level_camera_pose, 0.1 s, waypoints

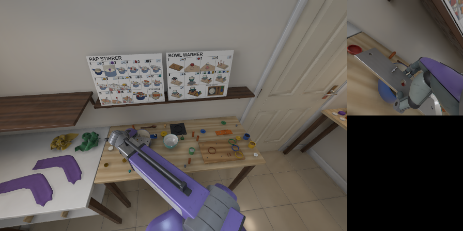R -289 755 559, 7 99 10, 10 -11 99, 54, tips 18 13 109, 22 83 123, 3 81 123, -9 31 79, -18 32 70. Base. Camera 892, 0 69 73, 100 0 0
R428689390507599510510489599054t500500500i500500500m500500500r500500500l500500500 B500500500

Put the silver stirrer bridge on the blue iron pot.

R434687401505599511495490599040t498505497i501490500m500490498l500500501 B501500500
